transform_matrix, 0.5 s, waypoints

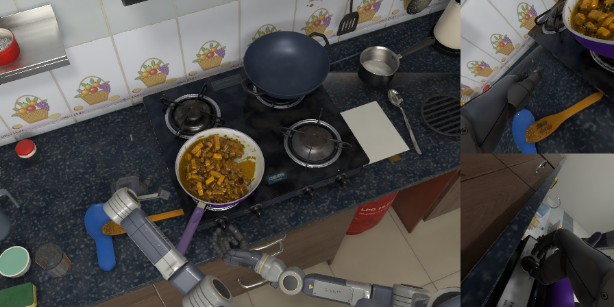R 563 80 58, 100 1 0, -1 100 0, 21, tips 15 29 124, 23 65 125, 6 65 125, -10 40 66, -22 39 60. L 718 288 118, 0 0 -100, -99 14 0, 0, tips 65 -96 80, 23 -80 104, 5 -84 111, -13 -78 106, -31 -69 91. Base. Camera 42 237 1351, 50 -17 -85, -36 -93 -2
right matrix: -0.002 -0.008 1.000 0.563 0.003 1.000 0.008 0.080 -1.000 0.003 -0.002 0.058; gripper: 0.021; thumb: 0.015 0.029 0.124; index: 0.023 0.065 0.125; middle: 0.006 0.065 0.125; ring: -0.010 0.040 0.066; little: -0.022 0.039 0.060
left matrix: -0.136 -0.991 0.003 0.718 -0.991 0.136 0.001 0.288 -0.002 -0.003 -1.000 0.118; gripper: 0.000; thumb: 0.065 -0.096 0.080; index: 0.023 -0.080 0.104; middle: 0.005 -0.084 0.111; ring: -0.013 -0.078 0.106; little: -0.031 -0.069 0.091
base: 0.000 0.000 0.000

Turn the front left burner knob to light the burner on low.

right matrix: -0.002 -0.009 1.000 0.577 0.002 1.000 0.009 0.082 -1.000 0.002 -0.002 0.058; index: 0.023 0.064 0.125
left matrix: -0.136 -0.991 0.003 0.718 -0.991 0.136 0.001 0.288 -0.002 -0.002 -1.000 0.118; thumb: 0.065 -0.095 0.080; ring: -0.013 -0.078 0.105
